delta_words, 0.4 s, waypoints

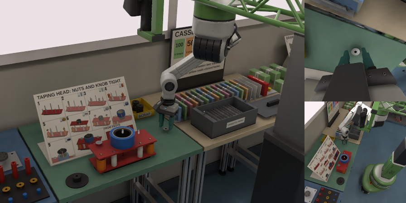R 99 898 1504, 0 100 0, 88 0 -48, 40. Base. Camera 931, 2 46 89, 100 -4 0

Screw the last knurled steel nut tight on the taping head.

R down 13 tipaway 0 B500500500
